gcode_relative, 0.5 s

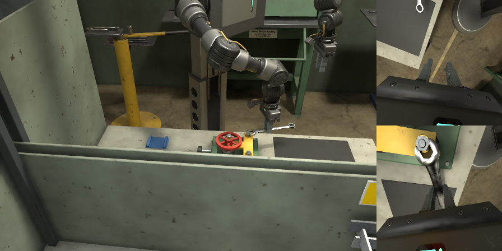R 522 -158 110, 0 0 -100, -93 38 0, 19. L 536 118 329, 0 0 -100, -85 53 0, 33. Camera 1297 -1086 1019, -67 44 -60, 57 82 -4

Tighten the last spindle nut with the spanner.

T1 G91 G1 X5.2 Y-3.7 Z-1.9 A0.0 B0.1 C-3.3 S0.1
T2 G91 G1 X-0.1 Y0.2 Z0.0
